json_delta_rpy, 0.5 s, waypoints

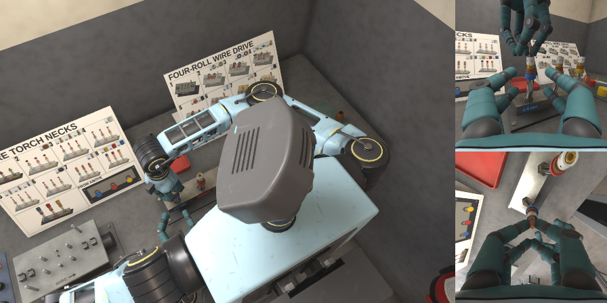R 348 144 176, 0 0 -100, -87 -49 0, 2, tips 18 -7 130, 19 11 131, -19 4 130, -19 -5 130. L 290 152 120, 90 -38 22, -39 -92 0, 42, tips 19 29 131, 19 -30 132, -19 -29 131, -19 29 131. Base. Camera -88 165 1079, 45 -23 -86, -49 -87 -2

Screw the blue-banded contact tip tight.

{"right": {"position": {"x": 9.5, "y": 0.4, "z": 1.6}, "rotation": {"roll": -0.3, "pitch": -0.1, "yaw": -25.0}, "grip": 0.00, "thumb": {"thumb_x": 0.7, "thumb_y": 19.9, "thumb_z": -11.0}, "index": {"index_x": -2.0, "index_y": -32.0, "index_z": -21.0}, "middle": {"middle_x": 0.0, "middle_y": -29.8, "middle_z": -20.9}, "ring": {"ring_x": 0.0, "ring_y": 29.9, "ring_z": -21.0}}, "left": {"position": {"x": 0.3, "y": -0.3, "z": 0.0}, "thumb": {"thumb_x": 0.0, "thumb_y": 0.1, "thumb_z": 0.0}, "index": {"index_x": 0.0, "index_y": 0.4, "index_z": -0.1}, "middle": {"middle_x": 0.0, "middle_y": 0.2, "middle_z": -0.3}, "ring": {"ring_x": 0.0, "ring_y": 0.3, "ring_z": 0.0}}}
